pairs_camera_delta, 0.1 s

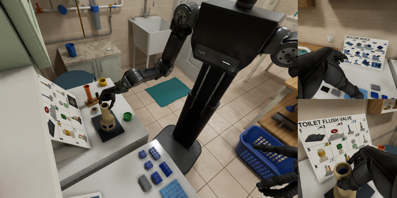R -215 34 690, -32 94 11, -92 -34 22, 24, tips 12 12 104, 13 60 105, 6 37 53, -9 36 47, -18 35 43. L 262 157 335, -66 32 68, 38 -64 66, 81, tips 13 10 103, 18 -89 104, 3 -90 105, -11 -90 102, -24 -88 86. Base. Camera 1581, 9 -69 -71

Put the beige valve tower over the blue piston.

R: position x=+1 y=-1 z=+0 rotation rx=-0.7 ry=+3.5 rz=+4.2 grip=-15 thumb thumb_x=+2 thumb_y=+14 thumb_z=-2 index index_x=+1 index_y=-14 index_z=-3 middle middle_x=+0 middle_y=+0 middle_z=+0 ring ring_x=+0 ring_y=+0 ring_z=+0 little little_x=+0 little_y=+0 little_z=+0 | L: position x=+0 y=-1 z=+0 rotation rx=-0.1 ry=+0.0 rz=+0.0 | base forward=+0 left=+0 turn_left=+0.0
